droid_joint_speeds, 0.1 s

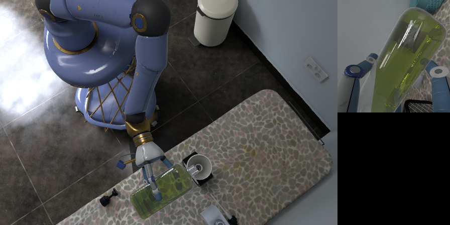R joints -79 66 -35 118 25 -71 -133, 522 402 910, 84 53 -6, -22 24 -95, 83, tips 0 -42 155, 41 33 153, -41 33 152. Torso joints 529. Camera 515 429 1729, -28 -6 -96, -19 98 -1

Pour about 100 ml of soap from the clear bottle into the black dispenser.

[-0.10, 0.05, -0.11, 0.00, 0.10, 0.04, -0.27, 0.52, 0.000, 0.000, 0.000, 0.000, 0.000, 0.000, 0.000, 0.000, 0.000, 0.000]
